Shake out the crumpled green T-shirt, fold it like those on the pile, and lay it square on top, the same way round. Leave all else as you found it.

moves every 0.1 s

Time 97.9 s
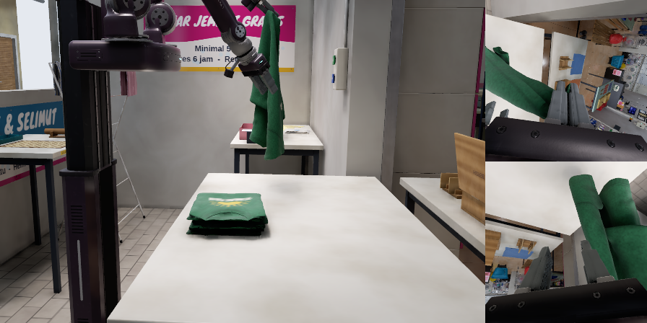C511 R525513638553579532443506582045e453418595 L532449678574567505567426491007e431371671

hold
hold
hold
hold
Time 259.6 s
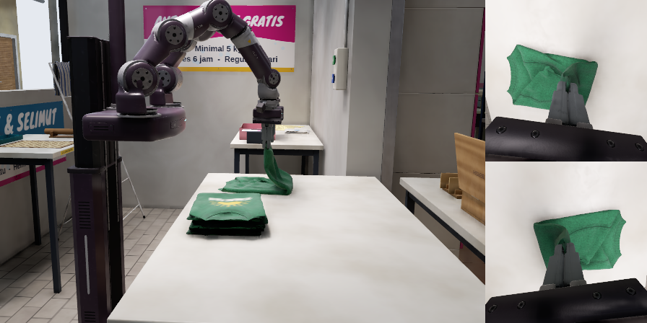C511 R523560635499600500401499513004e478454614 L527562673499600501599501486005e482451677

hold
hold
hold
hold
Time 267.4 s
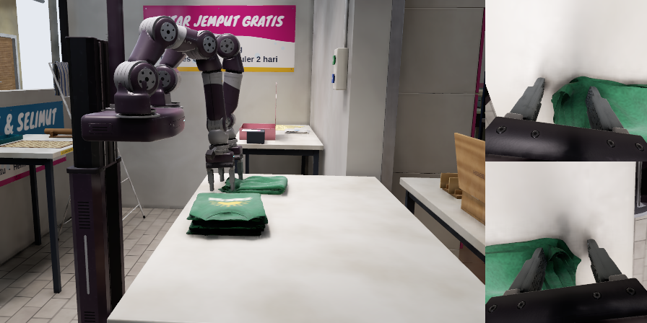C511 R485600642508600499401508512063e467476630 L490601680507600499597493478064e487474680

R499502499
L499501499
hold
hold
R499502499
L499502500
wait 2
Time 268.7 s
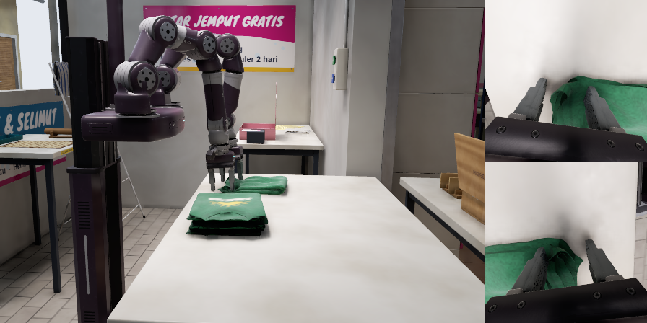C511 R485600642508600500401508512058e467476629 L491601679508600498597492478059e487474680

R501503499 L501502499
R500503499500500501495 L501502499501500501494
R501502498 L502502499
R501502498500500501495 L501501499500500502493
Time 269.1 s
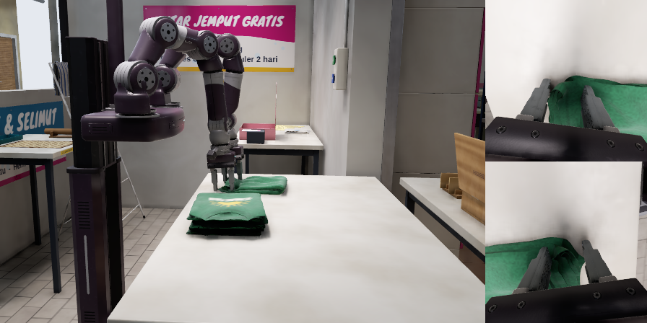C511 R487600642509600500401509513044e468476630 L492601679508600499597492478042e488474680

R502503498 L502502499
R501503499500500501492 L501502499500501501496
R501502499 L502502499
R501502498500500501496 L501502499501500501494
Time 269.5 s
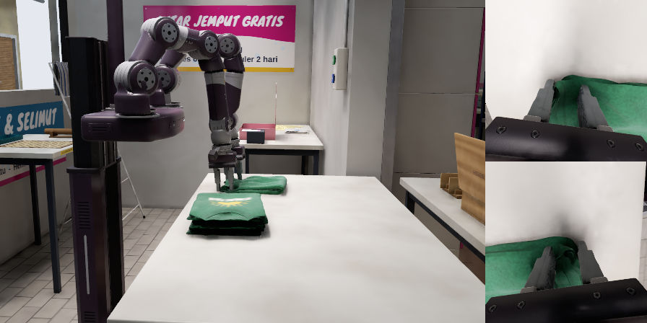C511 R488600642508600499401508513032e469476630 L493601679508600498597492478032e488474680

R502503498 L502501499
R501503498500500501495 L501502499500500501495
R501502498 L502502499
R501503499500500501494 L501502499500500501495
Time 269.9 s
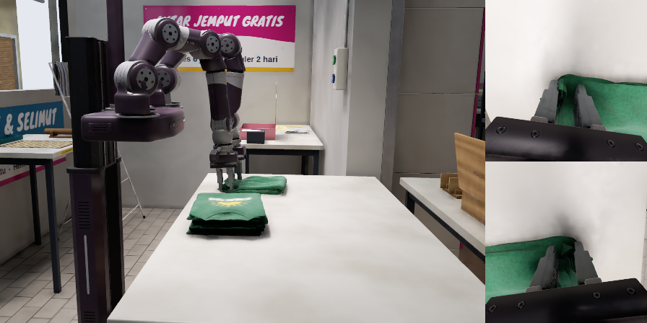C511 R489600641508600500401508512021e470476630 L494601679508600498597492478022e488473680

R502503499 L502502499
R501502498500500501496 L502502499500500501494
R502502498 L502502499
R502503499500500501493 L502502499500500500495
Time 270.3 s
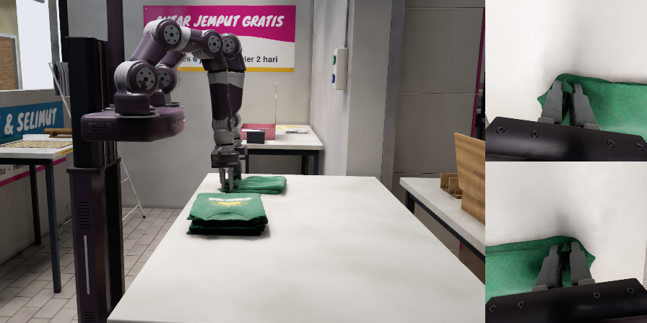C511 R490600641508600500401508512017e471475630 L495601678507600498597493478017e488473679

R502503499 L503502499
R501502498500500500494 L502501499500500501494
R503502498500500500494 L503501499500500501494
R504502499 L503502499
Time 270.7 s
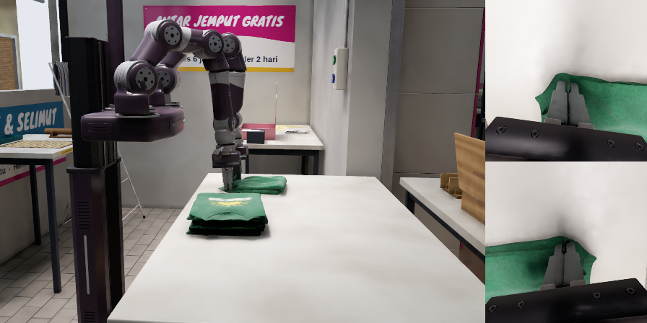C511 R491600641508600500401508513004e472475630 L496601678507600498597493478006e489473679

L503502499
hold
R500502499500500500490
hold
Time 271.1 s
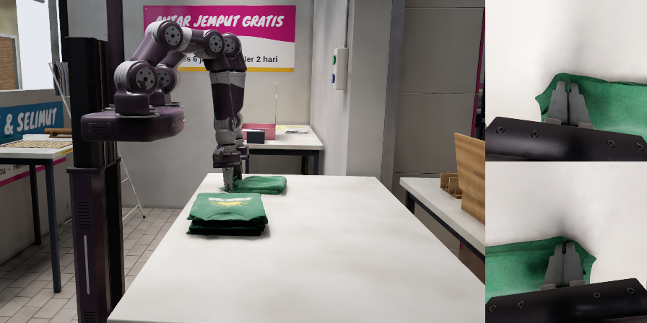C511 R491600641508600500401508513004e473475630 L497601678507600498597493478006e489473679

hold
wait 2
R501500499 L501500499
R502498499 L501497499
R502495499500500501500 L502495499
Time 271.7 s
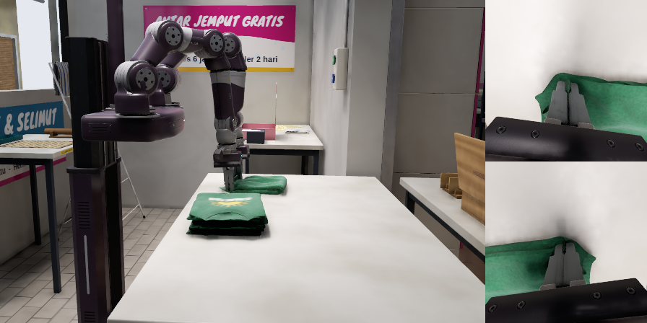C511 R492599641507600500401507513004e473475630 L497600678506600498597493478006e488473679

R501492500 L502492499501501500500
R501491500 L502491499
R501491499499500501500 L501490499
R502490499 L501490499500500501500
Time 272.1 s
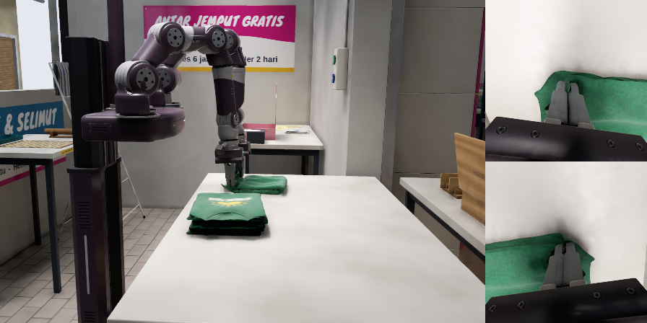C511 R493596641506600499401506513004e475471630 L498597678507600499597493477006e487470679

R501490499500500501500 L501491499
R501492499 L501493499
R500495499 L500494499
R500497499
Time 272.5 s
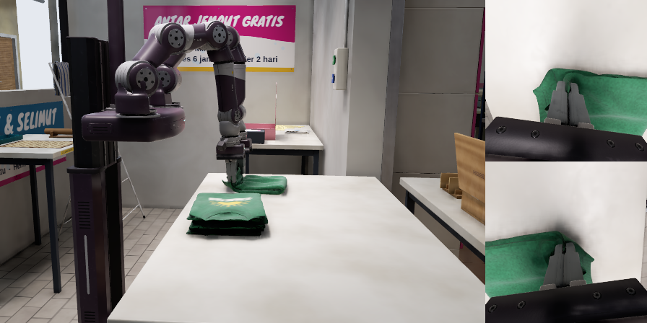C511 R493592641505600499401505512004e475468630 L499594678506600499597494477006e486467679

L499499500
hold
hold
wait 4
L498503500501499501500
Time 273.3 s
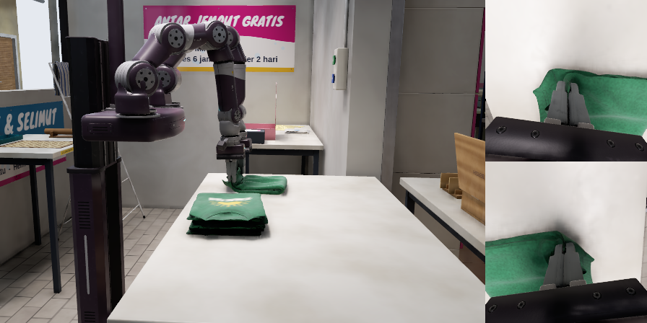C511 R494592641505600499401505513004e475468630 L499594678506600499597494477006e486467679

L496506500501499503500
L496507499501499503500
L496506499500499502514e506506499
L494503500500500502500e501504500
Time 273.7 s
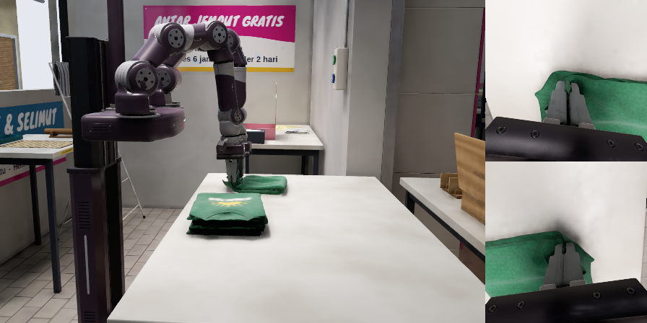C511 R494592641505600499401505513004e475468630 L497597678502600500598498479020e487470679

Re501501500 L493501502501500502516e492503501
Re501500500 L491500502e488502502
L490499502500500500516e492500501
L489499501
